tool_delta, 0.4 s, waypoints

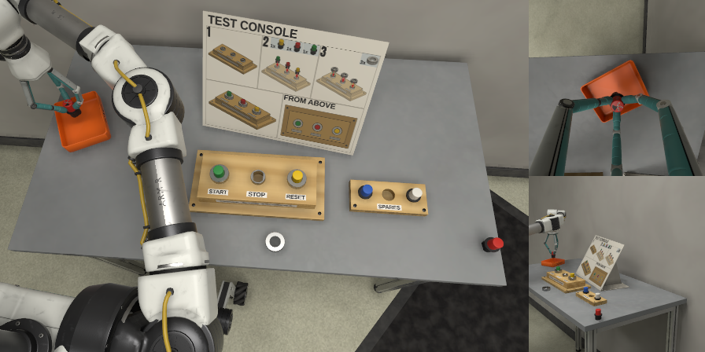R -505 776 512, 1 100 0, 59 0 81, 19, tips 0 -15 198, 14 9 199, -14 8 199. Base. Camera 871, 0 93 38, 100 0 0

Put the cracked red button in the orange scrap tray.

R501500505500501500485t500511497i485490494m516492493 B500500500
